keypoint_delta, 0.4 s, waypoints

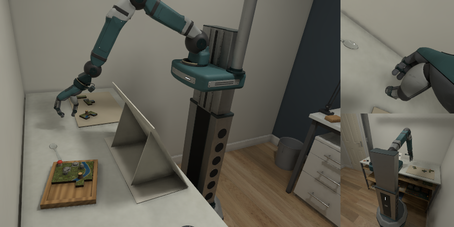R -421 502 991, -2 100 -1, -95 -2 -31, 28, tips 15 25 124, 21 68 125, 4 68 125. Base. Camera 584, 4 42 91, 100 -10 0

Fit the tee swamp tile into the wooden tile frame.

R483508649509500492495501515t500500500i500501500m500500500 B500500500
